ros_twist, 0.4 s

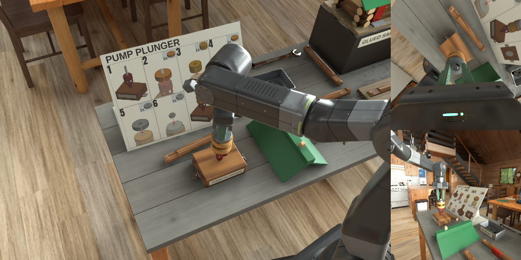R 479 109 186, 0 0 -100, 75 -66 0, 27. Base. Camera 42 487 952, 50 -33 -80, -55 -83 1

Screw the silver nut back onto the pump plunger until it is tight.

twist: {linear: {x: 0.000, y: -0.001, z: 0.000}, angular: {x: 0.00, y: 0.01, z: 2.02}}
gripper: {position: 0.027}
cmd_vel: {linear: {x: 0.000, y: 0.000}, angular: {z: 0.000}}
